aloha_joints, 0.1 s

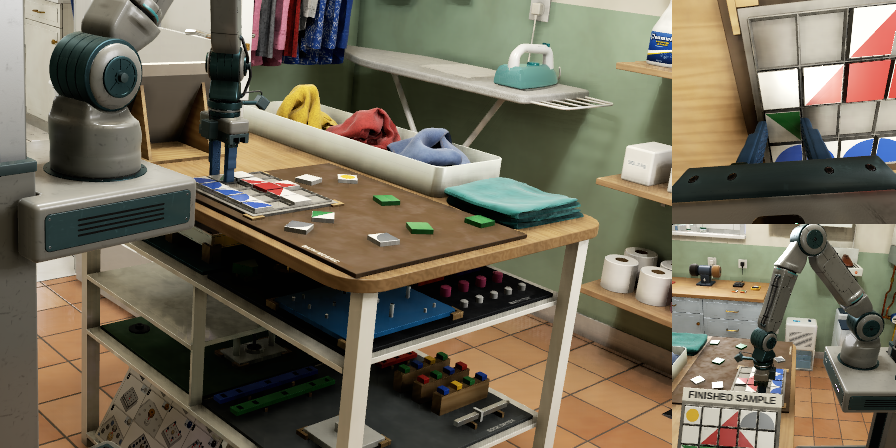R joints -4 35 16 126 -25 22 47, 442 118 33, 0 0 -100, -12 -99 0, 41. Torso joints 529. Base. Camera -800 -1265 523, 72 62 -30, 67 -74 8
[-0.070, 0.618, 0.271, 2.194, -0.437, 0.381, 0.826, 0.37, 0.529, 0.000, 0.000, 0.000]

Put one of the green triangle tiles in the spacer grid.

[-0.072, 0.620, 0.269, 2.194, -0.438, 0.379, 0.828, 0.52, 0.529, 0.000, 0.000, 0.000]
